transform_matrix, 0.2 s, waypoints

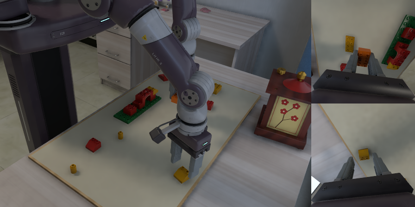R 585 -106 58, 1 0 -100, -97 26 0, 53. L 430 109 91, 1 0 -100, -100 -8 -1, 31. Base. Camera 791 -567 583, -46 69 -57, 81 58 5
right matrix: -0.258 -0.966 0.005 0.585 -0.966 0.258 0.004 -0.106 -0.006 -0.004 -1.000 0.058; gripper: 0.053
left matrix: 0.079 -0.997 0.008 0.430 -0.997 -0.079 0.005 0.109 -0.004 -0.009 -1.000 0.091; gripper: 0.031
base: 0.000 0.000 0.000

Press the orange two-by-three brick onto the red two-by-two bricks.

right matrix: -0.254 -0.967 -0.001 0.585 -0.967 0.254 0.005 -0.107 -0.004 0.002 -1.000 0.059
left matrix: 0.061 -0.998 -0.001 0.397 -0.998 -0.061 -0.001 0.086 0.001 0.001 -1.000 0.091; gripper: 0.021
base: 0.001 0.000 0.000
